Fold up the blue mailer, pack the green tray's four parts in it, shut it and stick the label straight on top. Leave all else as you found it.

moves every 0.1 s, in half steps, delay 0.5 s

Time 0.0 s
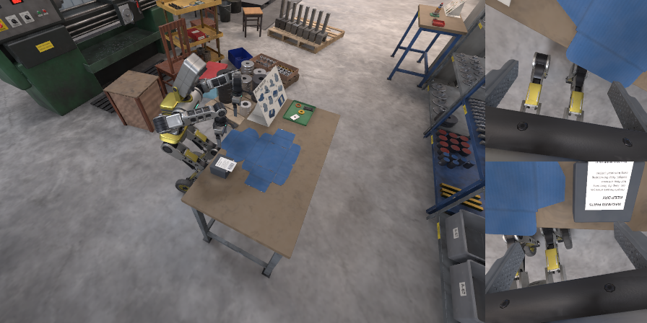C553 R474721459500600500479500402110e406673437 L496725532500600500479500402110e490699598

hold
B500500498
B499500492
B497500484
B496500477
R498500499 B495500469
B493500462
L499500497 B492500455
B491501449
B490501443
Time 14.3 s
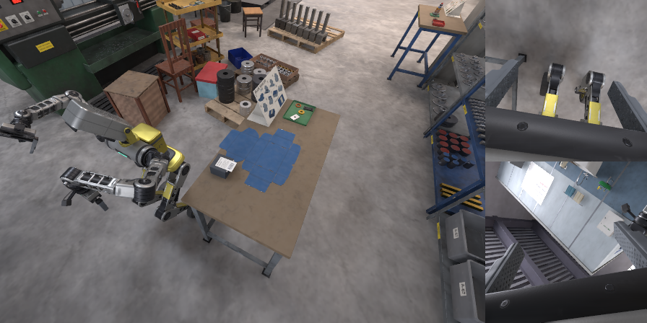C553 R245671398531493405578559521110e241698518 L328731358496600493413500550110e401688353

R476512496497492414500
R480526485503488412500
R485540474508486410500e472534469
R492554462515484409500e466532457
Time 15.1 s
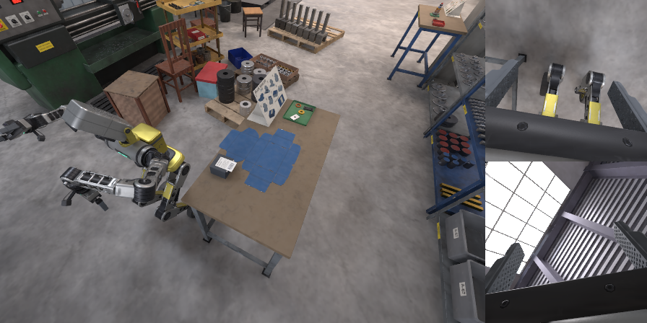C553 R231665401494463407581443517110e235716517 L328731358496600492413500550110e401688353

R564594458551488426500e477482438 Le499498502
R573592470557492437500e481472438
R575590486560496447500e486466440
R575584504562500457500e492458447
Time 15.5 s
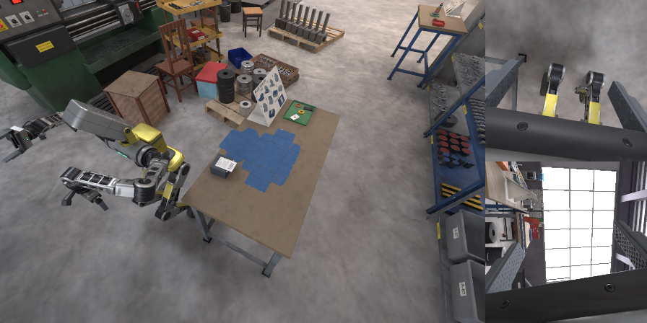C553 R232679391487487402521403510110e227722506 L328731358496600492413500550110e401688353

R569576521562504466500e498454449
R560566532560508476500e503452453
R549560543559510484500e506452459
R540550550556512491500e508454466
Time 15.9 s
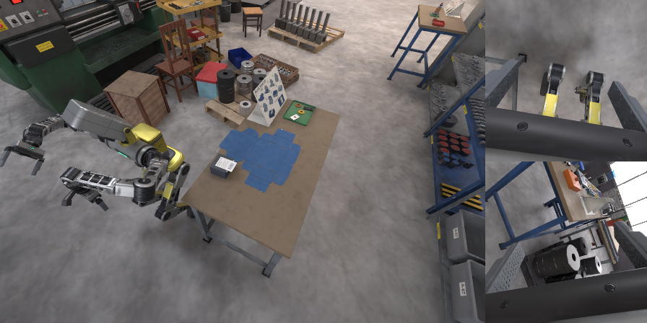C553 R245700381500530405466410472110e222718492 L328731358496600492413500550110e401688353

R529538554552514496500e511456470
R520530554548516499500e515454476
R515522552542516503500e515458480
R509514550537516505500e516462483
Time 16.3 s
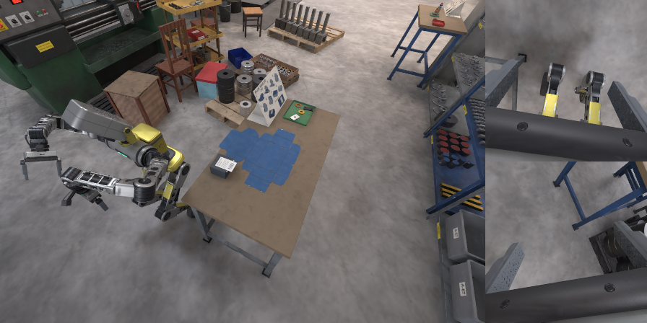C553 R261717385510568428444444439110e221709481 L328731358496600492413500550110e401688353

R506510546532514507500e514468487
R503506538527512507500e515470489
R502502531524512506500e512474492
R500500526517510505500e509482495
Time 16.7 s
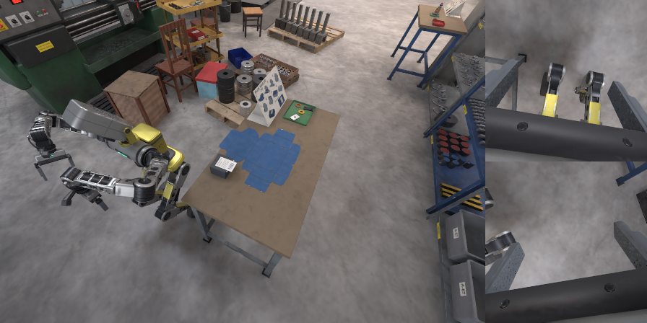C553 R267726397508591459434474429110e224699475 L328731358496600492413500550110e401688353

R500500520511506505500e508486497
R500500511507504503500
hold
R500500500
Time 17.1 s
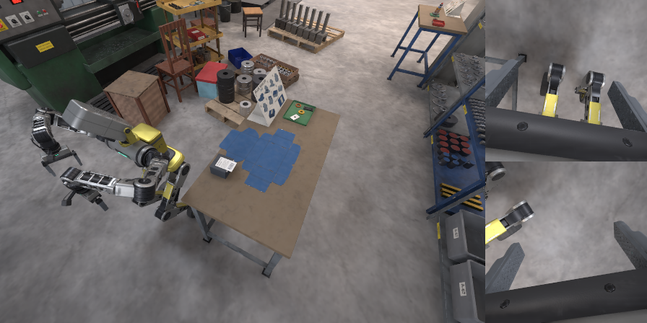C553 R269728407500598482427488432110e227691472 L328731358496600492413500550110e401688353

hold
hold
B500500501
B504500505
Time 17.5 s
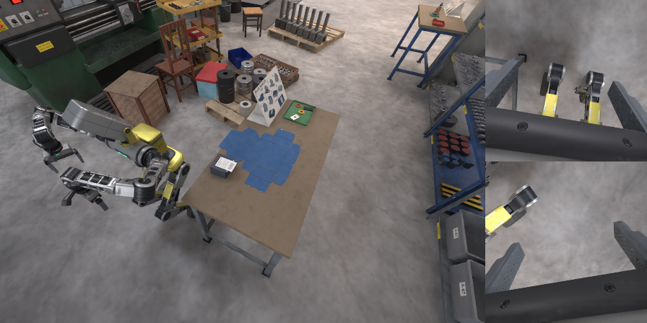C553 R269728411495600493424492436110e229688472 L328731358496600492413500550110e401688353

B510500510
B517500517
B523500523
R501500498 L501500498 B528501529
B534501534
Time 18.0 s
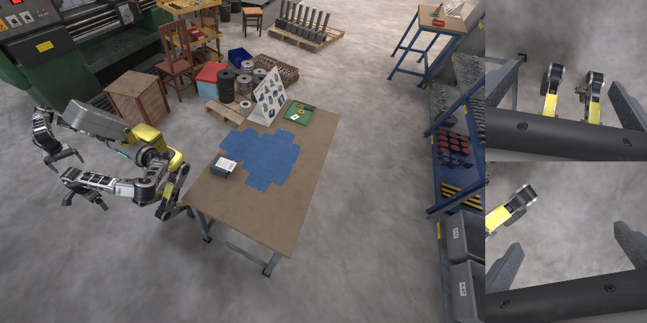C553 R269728411495600492424492435110e229688471 L328731358496600492413500549110e401688353

B539502540
B544502545
B549502550
B553502554
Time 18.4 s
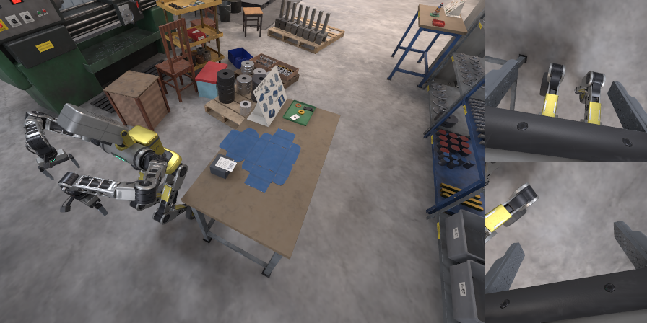C553 R268728399496600492428492431110e225688460 L330730350496600492410500544110e403688350

L501502498 B557503558
B561504562
B564504565
R501500498 B566504568
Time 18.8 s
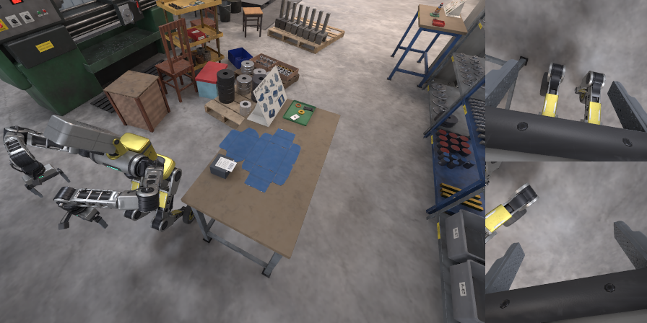C553 R268728373497600492437492423110e218688430 L336730332497600492405500532110e408688342

B568504570
R503500499500498500500 L502500501 B570505572
L502500501500498500500 B571505573
B572505574
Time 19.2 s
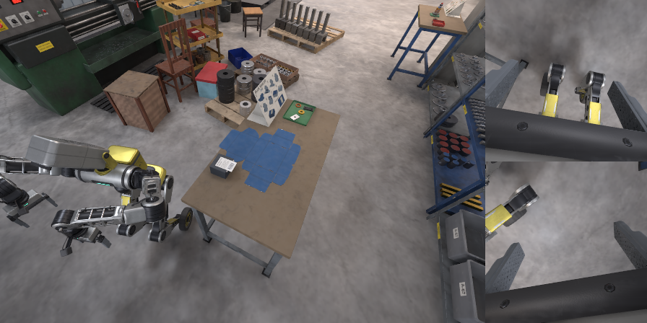C553 R274728336499600491453492412110e214688384 L348731308499600491401500514110e416688332

B572505574
B572505573
B571505572
B570505571
